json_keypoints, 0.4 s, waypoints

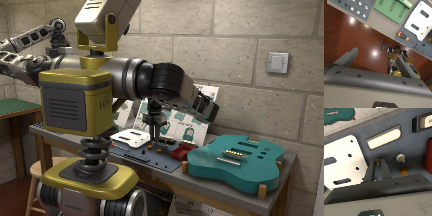R 432 -30 32, 0 0 -100, -29 -96 0, 18. L 305 371 322, 0 0 -100, 0 -100 0, 110. Base. Camera -687 -487 503, 90 34 -26, 36 -93 1
{"right": {"points": [432.5, -30.0, 152.5, 437.9, -11.8, 32.5, 426.8, -47.8, 32.5]}, "left": {"points": [304.7, 370.6, 442.0, 304.8, 305.6, 322.0, 304.7, 435.6, 322.0]}, "base": [0.0, 0.0, 0.000]}

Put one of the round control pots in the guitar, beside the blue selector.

{"right": {"points": [432.4, -30.0, 152.5, 435.3, -20.3, 32.5, 429.4, -39.4, 32.5]}}
